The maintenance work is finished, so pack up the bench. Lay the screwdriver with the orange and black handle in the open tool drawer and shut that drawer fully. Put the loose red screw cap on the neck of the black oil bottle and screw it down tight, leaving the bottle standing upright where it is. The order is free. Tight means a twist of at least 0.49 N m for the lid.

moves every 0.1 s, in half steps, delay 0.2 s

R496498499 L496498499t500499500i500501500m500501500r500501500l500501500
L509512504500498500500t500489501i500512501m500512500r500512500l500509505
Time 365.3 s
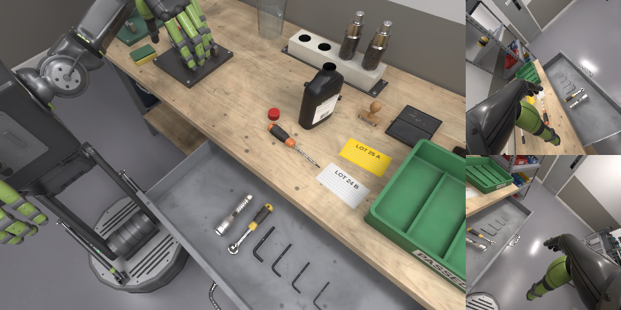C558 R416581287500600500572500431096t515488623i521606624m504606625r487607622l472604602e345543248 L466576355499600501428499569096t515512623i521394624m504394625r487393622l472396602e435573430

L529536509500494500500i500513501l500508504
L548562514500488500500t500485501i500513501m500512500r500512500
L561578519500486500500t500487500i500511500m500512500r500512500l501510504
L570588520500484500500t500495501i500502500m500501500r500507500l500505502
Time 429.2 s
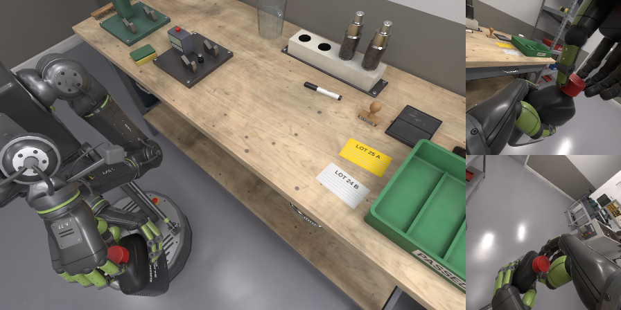C558 R436621274500600500534500406030t509525624i523570625m504572626r487564622l472567610e369567248 L437647274530548418405504468052t513494624i521428626m504427625r488427622l472427609e412675361

hold
Rt520532488
L497494501500494500500
hold
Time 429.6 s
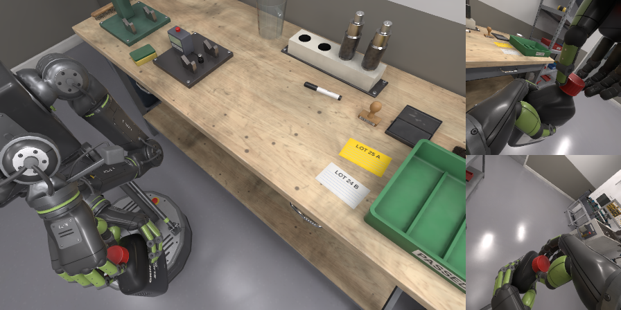C558 R436621274500600500534500406031t511525624i523570625m504571626r487564622l472567610e369567247 L436647274529548417405504470052t514494624i521428626m504427626r488427622l472427609e413675362

Rt512524493i498486496m500490497 L497494501500494500500
Rt506508499i499495499m500496499 Lt510463494m500511496
Rt500499500i500501500m500501500r500501500l500501500
Rt501497500i500504500m500503500r500504500l500504500
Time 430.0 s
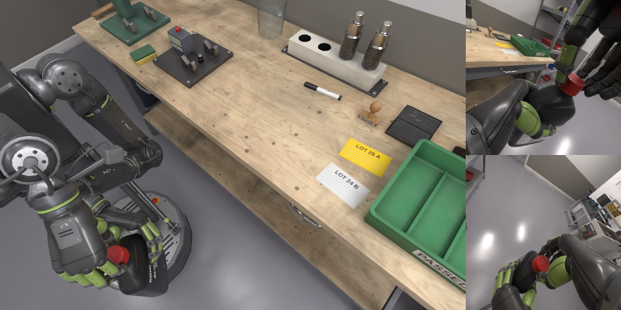C558 R436621274500600500534500406031t511525624i523570625m504571626r487564622l472567610e369567247 L436647274529548418405504469052t514494624i521428626m504427626r488427622l472427609e412675361

Rt502496500i500506500m500505500r500506500l500506500
Rt504482500i499517500m500516500r500520500l499520500
Rt504481500i499523499m500516500r500518501l499521499 Lt504463494i500519495l501503500
Rt503485500i498514500m500511500l501517498
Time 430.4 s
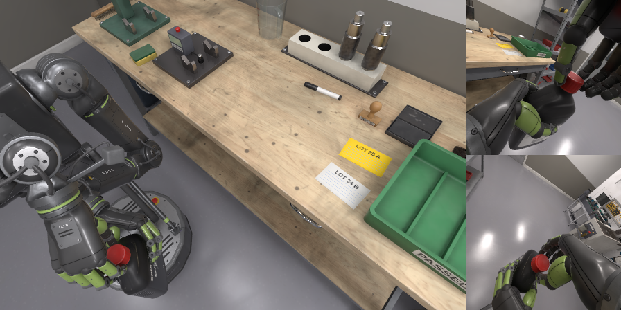C558 R436621274500600500533500406037t511522624i524574625m504574626r487568622l472570610e369567247 L437647274531548418406505467051t518494625i521427626m503428625r488428621l472429609e412675361

Rt502494500i498503500r500509499 Lt501464493
Rt501499500i499496500r500505499
R497494501 L497494503500502500500
R497478501t500501500i500499500 Lt501464494
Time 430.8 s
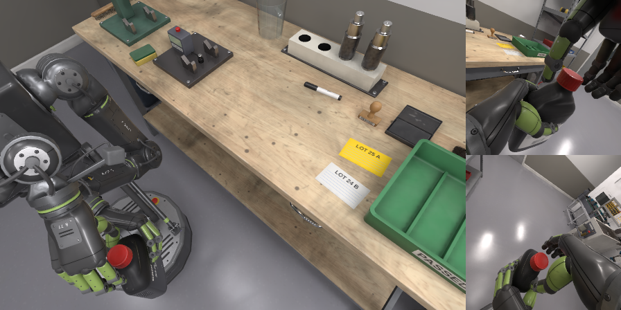C558 R436621274500600500533500405072t514504624i522592625m504589626r487586622l472592608e369567248 L436647274531548418406504467051t519493625i521427626m503428625r488429621l472431609e412675360

R496458500
R490440498e482456513
R481430495e471444510 L499494504t500464494
R452432484500492500500e449454483 L514488514500494500500
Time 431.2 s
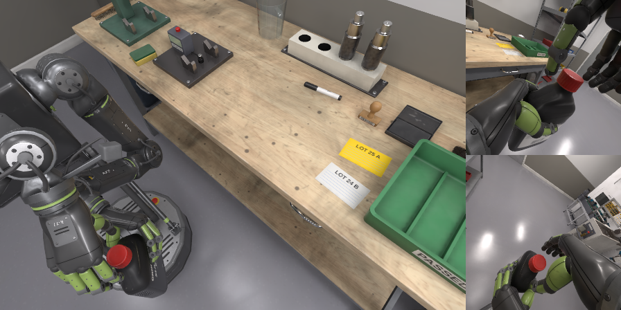C558 R436617274500600500533500405070t515504624i521590625m504589626r487589622l473592608e368566248 L437647274530549418406505468051t518493625i521427626m503428625r488428621l472430610e412675361

R424444474500482500500e426468453 L533482525500484500500
R410460466500480500500e408464450 L551476536498476499500
R408468466500482500500e404468453 L562472545498472499500
R414474472499482502500e414486457 L577468557500468500500
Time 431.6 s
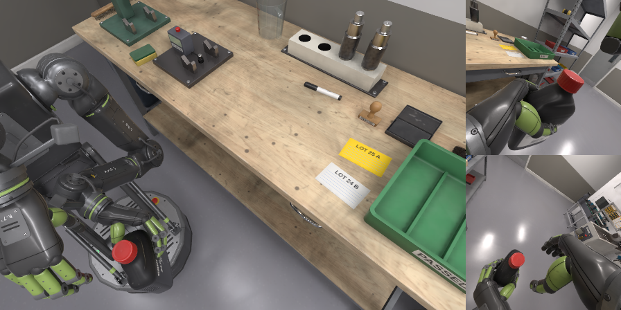C558 R427604271500600500539500408070t515504624i521590625m504589626r487590622l473592608e357556245 L441646277535549420407505463051t517494625i521427626m503428625r488428621l472430610e413675361

R426476476499484502500e426500459 L585464564500464500500t500464494
R439480479499488502500e435504467 L587466569500462500500
R451484484500490500500 L586464573498460499500
R469490493500494500500 L585466575498460499500e517492489
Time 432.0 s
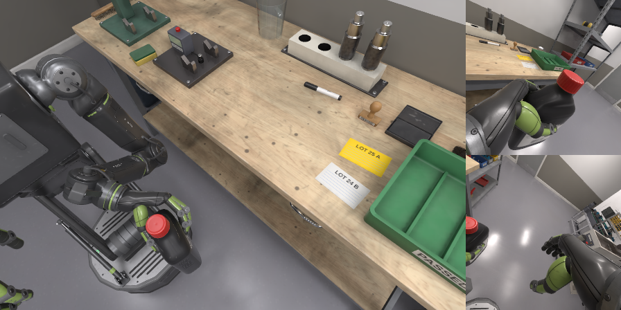C558 R409598264500600500550500414070t515504624i521590625m504589626r487590622l473592608e338552235 L458640288552548430418505442051t516494625i521427626m503428625r488428621l472430610e418673360

L583468576501462498500e512490490
L580472577500462500500e524488494
L581474580498460499500e521488491
L578478583498460499500e515492489
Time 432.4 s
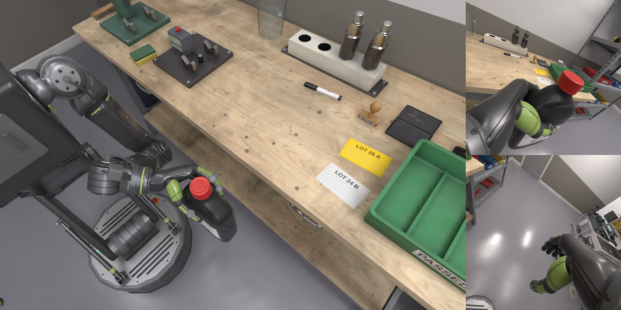C558 R403596262501600500554500416070t515504624i521590625m504589626r487590622l473592608e330552232 L478634304570548447438505422051t515494625i521428626m503428625r488428621l472429610e423670359

L574482583501462498500
L570486586501462498500e516490491
L569488590501460498500e514490490
L565492588500460500500e521486491
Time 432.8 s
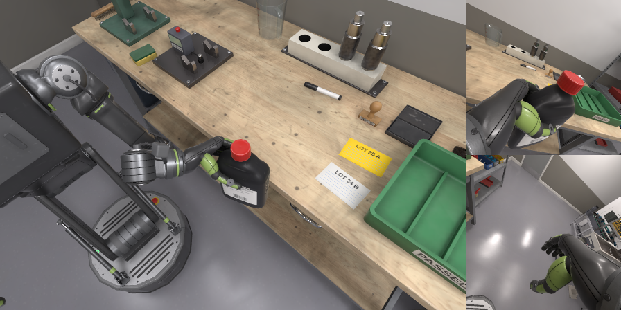C558 R403596262500600500554500416070t515504624i521590625m504589626r487590622l473592608e331552232 L496631322583547469463505407051t515494625i521428626m503428625r488428621l472429610e427668358

L566492591498462499500e521484489
L566494591498462499500e526480493
L564494590501462498500
L564492590501462498500
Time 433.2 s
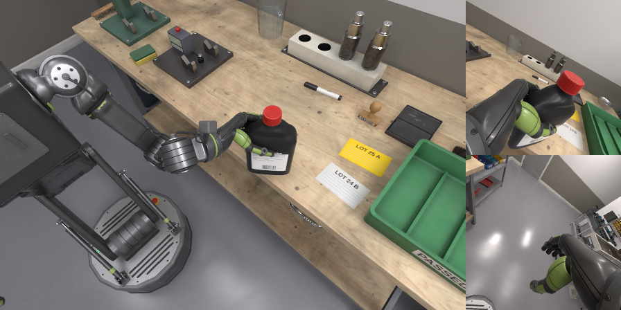C558 R403596262500600500554500416070t515504624i521590625m504589626r487590622l473592608e331552232 L514630345588547497494504400051t515494625i521428626m503428625r488428621l472429610e432664355

L567492589499462497500
L566492587499464497500
R494498498 L563492583501466498500e555450514
L555492576500468500500e553446513
